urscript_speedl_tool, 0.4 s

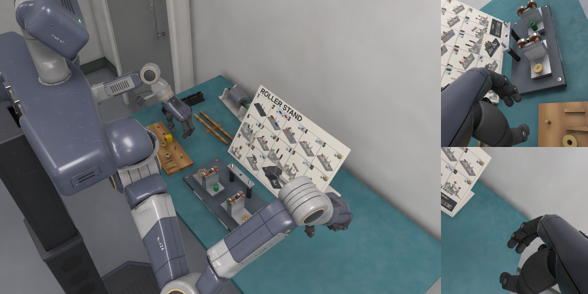R 225 762 494, 0 100 0, 79 0 61, 37, tips 15 21 124, 24 73 125, 6 73 125, -10 41 66, -22 39 60. L -150 984 1041, 0 100 -1, -86 1 50, 35, tips 15 -22 124, 23 -71 125, 6 -72 125, -10 -40 65, -21 -39 59. Base. Camera 1130, 0 71 70, 100 0 0

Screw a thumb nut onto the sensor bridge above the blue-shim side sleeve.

speedl(in_tool([0.001, 0.000, 0.000, 0.00, 0.00, 0.00]), a=5) # right
rq_move(156) # right
set_thumb([0.000, 0.000, 0.000]) # right
set_index([0.000, 0.000, 0.000]) # right
set_middle([0.000, 0.000, 0.000]) # right
set_ring([0.000, 0.000, 0.000]) # right
set_little([0.000, 0.000, 0.000]) # right
speedl(in_tool([-0.026, 0.195, 0.110, 0.02, -0.05, -0.28]), a=5) # left
rq_move(149) # left
set_thumb([0.000, -0.001, 0.001]) # left
set_index([-0.001, -0.003, -0.001]) # left
set_middle([0.000, -0.002, -0.001]) # left
set_ring([0.000, 0.000, 0.000]) # left
set_little([-0.002, 0.000, 0.000]) # left
set_base([0.000, 0.000, 0.000])
